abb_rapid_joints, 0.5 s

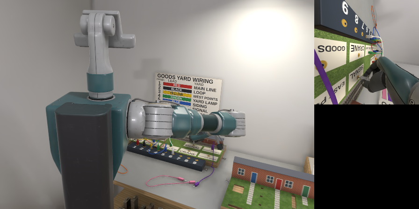R joints 70 58 -94 55 -22 50 24, 655 -356 62, 72 11 -68, -16 99 -1, 2, tips 16 34 124, 16 56 126, 7 45 62, -10 43 56, -22 42 51. Torso joints 729. Camera -616 -199 675, 95 4 -30, 5 -100 2
MoveAbsJ [69.6,57.6,-93.9,55.4,-22.3,50.4,24.5], vmax, fine, tool0;
g_MoveTo 1.6;
Set_thumb [15.6,33.8,124.3];
Set_index [16.0,56.0,125.8];
Set_middle [6.7,44.8,62.1];
Set_ring [-10.5,43.3,55.7];
Set_little [-22.0,41.8,50.9];
Set_torso [728.7];

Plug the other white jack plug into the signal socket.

MoveAbsJ [68.3,56.6,-93.3,53.4,-21.6,51.1,23.1], vmax, fine, tool0;
g_MoveTo 0.0;
Set_thumb [17.6,44.8,120.3];
Set_index [18.0,45.0,120.8];
Set_middle [6.6,44.7,62.2];
Set_ring [-10.7,43.6,55.4];
Set_little [-21.3,41.1,51.2];
